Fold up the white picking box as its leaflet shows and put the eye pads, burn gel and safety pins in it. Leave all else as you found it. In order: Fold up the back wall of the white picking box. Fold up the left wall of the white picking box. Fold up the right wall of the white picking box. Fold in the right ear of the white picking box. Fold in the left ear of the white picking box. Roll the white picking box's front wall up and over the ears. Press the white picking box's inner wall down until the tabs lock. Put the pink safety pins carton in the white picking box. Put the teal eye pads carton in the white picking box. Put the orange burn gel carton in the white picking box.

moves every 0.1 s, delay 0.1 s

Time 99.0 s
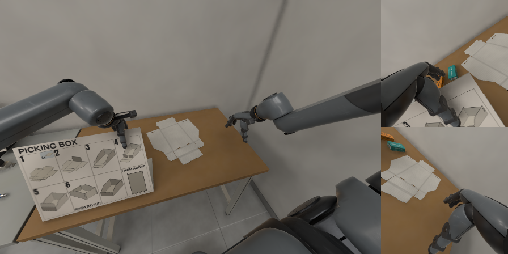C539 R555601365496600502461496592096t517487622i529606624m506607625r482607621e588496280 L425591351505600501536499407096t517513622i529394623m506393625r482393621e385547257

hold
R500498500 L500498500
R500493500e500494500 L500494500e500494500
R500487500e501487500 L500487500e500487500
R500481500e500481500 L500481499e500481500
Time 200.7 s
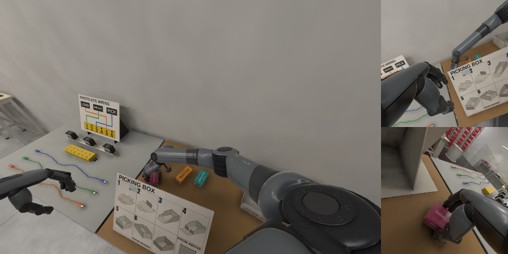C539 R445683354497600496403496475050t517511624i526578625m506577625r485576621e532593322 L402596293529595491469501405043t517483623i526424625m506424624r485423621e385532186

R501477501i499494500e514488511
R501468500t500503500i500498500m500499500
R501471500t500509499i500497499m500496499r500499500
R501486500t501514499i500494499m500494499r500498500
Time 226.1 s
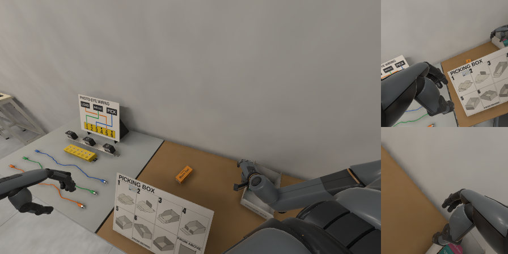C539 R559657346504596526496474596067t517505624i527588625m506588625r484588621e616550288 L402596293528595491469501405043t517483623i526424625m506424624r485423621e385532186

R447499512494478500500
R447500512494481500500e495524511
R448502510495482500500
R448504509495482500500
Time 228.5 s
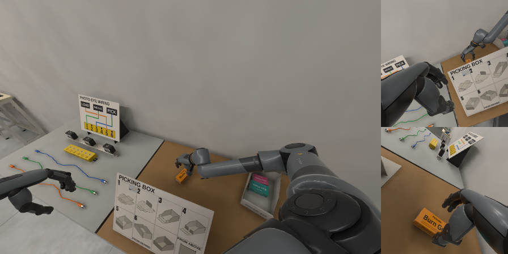C539 R492674358495600500424496565067t517505624i527588625m506589625r484589621e586585316 L402596293528595491469501405043t517483623i526424625m506424624r485423621e385532186

R501538502500499500500
R500530501
R500517500
hold
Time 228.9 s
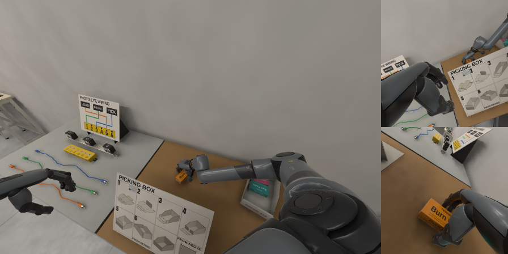C539 R492684358496600500423497564067t517505624i527588625m506589625r484589621e582592313 L402597293528595491469500405043t517483623i526424625m506424624r485423621e385532186

hold
Rt500503500i500497500m500497500r500497500
Rt500505500i500495500m500495500r500495500
Rt500505500m500495500
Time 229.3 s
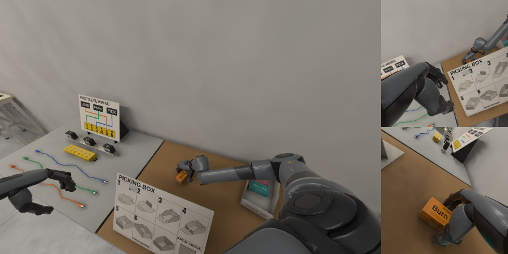C539 R492684359495600500423496564062t517507624i527586625m506586625r484586621e582592314 L402597293529595491469501405043t517483623i526424625m506424624r485423621e385532186

Rt500505500i500495500m500495500r500495500
Rt500505500i500495500m500495500r500495500
Ri500495500m500495500r500495500
Rt500504500i500495500m500495500r500495500
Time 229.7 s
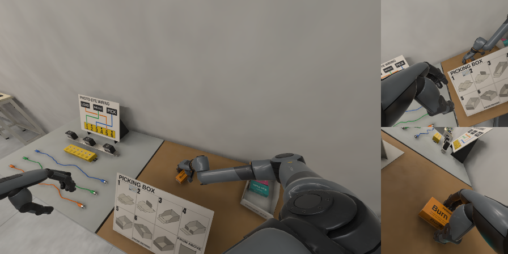C539 R492684359495600500423496564049t517513624i526579625m506579625r485579621e582592314 L402597293529595491469501405043t517483623i526424625m506424624r485423621e385532186

Rt500504500i500495500m500495500r500495500
Rt500504500i500495500m500495500r500495500
Rt500504500i500495500m500495500r500495500
Rt500499500i500499500m500498500r500495500
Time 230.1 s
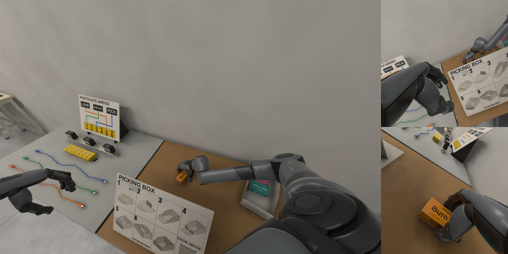C539 R492684359495600500423496564042t517515624i526574625m506574625r485574621e582592314 L402597293529595491469500405043t517483623i526424625m506424624r485423621e385532186

Rt500506499i500497499m500499499r500495500
Rt501514498i500494499m500498499r500498500
Rt501521496i499491498m500496498r500498499
Rt501519497m500496499r500497499
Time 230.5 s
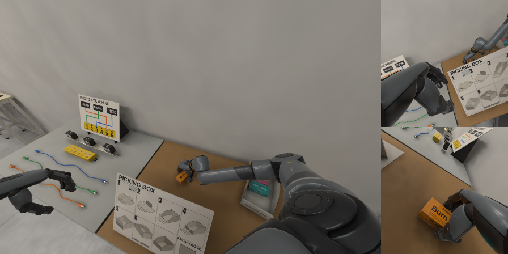C539 R492684359495600500423496564040t517518623i526574624m506574624r485573621e582592314 L402597293529595491469500405043t517483623i526424625m506424624r485423621e385532186

R500497500t501519497i499489498m500494499
R500494500r500497500
R500487500
R500480500
